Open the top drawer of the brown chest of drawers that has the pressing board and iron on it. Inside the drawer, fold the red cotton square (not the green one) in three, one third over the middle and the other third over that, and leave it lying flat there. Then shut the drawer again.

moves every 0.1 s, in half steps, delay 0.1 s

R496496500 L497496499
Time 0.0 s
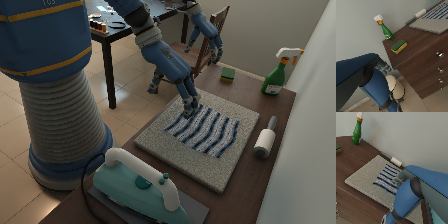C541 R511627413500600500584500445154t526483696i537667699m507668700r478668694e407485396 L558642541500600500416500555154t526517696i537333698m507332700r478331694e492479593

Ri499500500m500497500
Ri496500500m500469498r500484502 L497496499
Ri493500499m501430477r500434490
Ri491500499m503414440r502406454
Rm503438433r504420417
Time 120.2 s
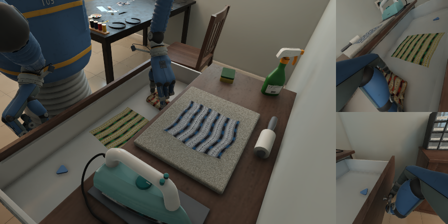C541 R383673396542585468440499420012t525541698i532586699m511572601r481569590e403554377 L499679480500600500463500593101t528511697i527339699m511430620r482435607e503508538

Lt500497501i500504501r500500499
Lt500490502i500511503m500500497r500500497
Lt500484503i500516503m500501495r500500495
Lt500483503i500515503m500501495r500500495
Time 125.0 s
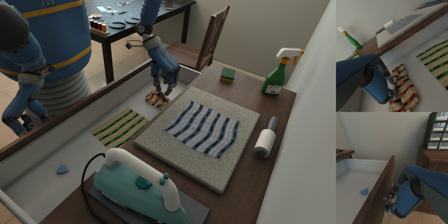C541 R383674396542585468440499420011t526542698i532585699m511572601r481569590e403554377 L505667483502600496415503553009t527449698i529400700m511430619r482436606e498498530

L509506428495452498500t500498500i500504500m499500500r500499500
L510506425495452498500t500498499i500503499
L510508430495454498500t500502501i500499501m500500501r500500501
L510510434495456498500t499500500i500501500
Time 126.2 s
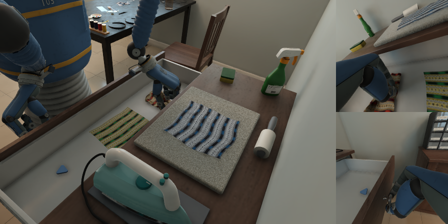C541 R383674396542585468440499420010t526542698i532585699m511572601r481569590e403554378 L510678463505600493400506506000t527440696i530409698m511430616r482435603e489512506

L505500506501478502500t499513502i498491501m500500503
L505500506501480502500t499510502i499497501
L505502506501482502500t499515501i499494500
L503502507501482502500t500511501i500498500
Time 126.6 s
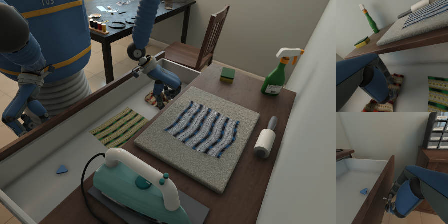C541 R383674396542585468440499420010t526542698i532585699m511572601r481569590e403554378 L511678464505600493400504494009t526449697i529400700m511430620r482435606e489513505

L504502509500484500500t500515501i499493500
L504502509500484500500t500510501i499497500
L506502508500484500500t500514501i499493500
L504502509500484500500t500509501i499497500
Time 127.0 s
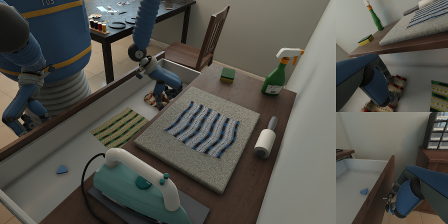C541 R383674396542585468440499420010t526542698i532585699m511572601r481569590e403554378 L512678464504600494401503486022t526460698i528395700m511430620r482435606e489513505

L504502509500484500500t500512500i499494500
L504504509500486500500t501508500
L504504509500486500500t501509500i499494500
L504502509500488500500
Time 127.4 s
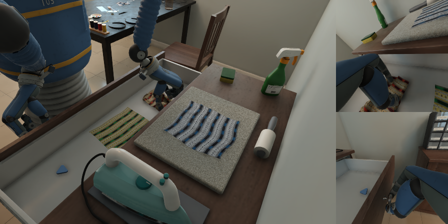C541 R383674396542585468440499420010t526542698i532585699m511572601r481569590e403554378 L514678465504600494403503477034t526469698i527389700m511430620r482435606e489513505

L503502507500488500500t501507500i499494500
L503502507500490500500
L503502507500490500500t501505500i499495500
L503502507500492500500t501504501i500496500
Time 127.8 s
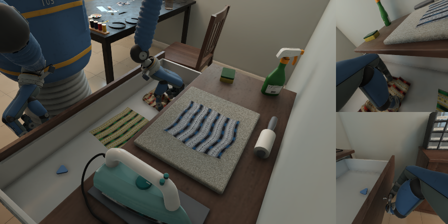C541 R383674396542585468440499420010t526542698i532585699m511572601r481569590e403554378 L514678466504600494404502471042t526475697i527383700m511430620r482435606e490514506

L506502508500490500500t501504501i500495500
L506502508500490500500t501502501i500497500
L506502508499490498500t501504500i500496500
L504502509499490498500t501501500i500499500
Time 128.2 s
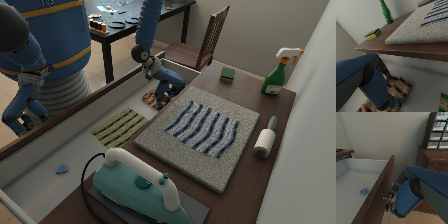C541 R383674396542585468440499420010t526542698i532585699m511572601r481569590e403554378 L515678467503600494406501467048t526478698i527378700m511430620r482435606e490514507

L504502509501490497500t502504500i500495500
L504502509501490497500t502501500i500497500
L507502510502490499500t502504500i500492500
L507502510t501502500i499497500
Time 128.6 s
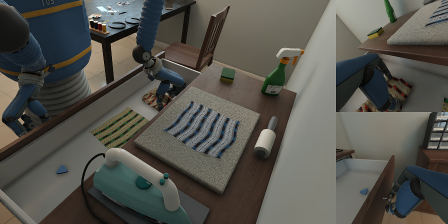C541 R383674396542585468440499420010t526542698i532585699m511572601r481569590e403554378 L516678468503600494408500462054t526482698i527374700m511430620r482435606e490514507

L507500510501492497500t501505500i499494500
L505500511499492498500t501503500
L505500511499492498500t501505500i500491500
L504500509499492498500t501503500
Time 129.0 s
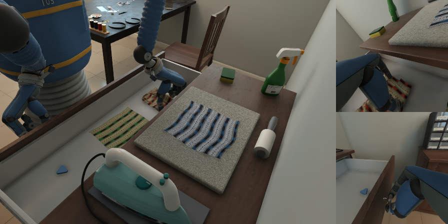C541 R383674396542585468440499420010t526542698i532585699m511572601r481569590e403554378 L517678469503600494409500458061t527486698i526369700m511430620r482435606e491515508

L506500508502492499500t500506500i500490500
L506500508502492499500i500492500
L507500510502492499500t500506500i500491499
L504500509t500506500i500495500
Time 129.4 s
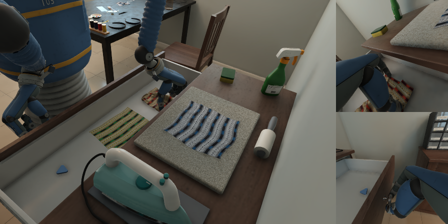C541 R383674396542585468440499420010t526542698i532585699m511572601r481569590e403554378 L518678470503600494411500454071t526491698i526359700m511430620r482435606e491515508

L502500510499494498500t500506500i501500500
L502500510499494498500t500506499i500501500
L502500510501492497500
L504498509i500499500
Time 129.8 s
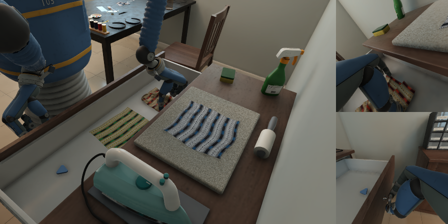C541 R383674396542585468440499420010t526542698i532585699m511572601r481569590e403554378 L519678471504600494413500451079t526498697i527357700m511430620r482435606e492515509

L503498507502494499500t501501500
Lt501499501
Lt501497501
Lt500496501
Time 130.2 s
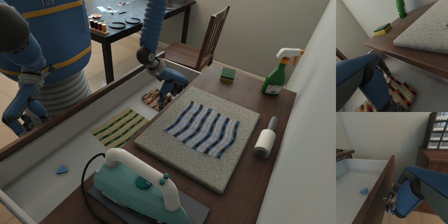C541 R383674396542585468440499420010t526542698i532585699m511572601r481569590e403554378 L520678472504600494414500449082t527500697i527356700m511430620r482435606e492516509

Lt500495501
Lt500495501
Lt500495501
Lt500497500i500503500
Lt500495500i500506500m500500497r500500498
Lt500492501i500509501m500501495r500500495
L494484505t500493500m500501495
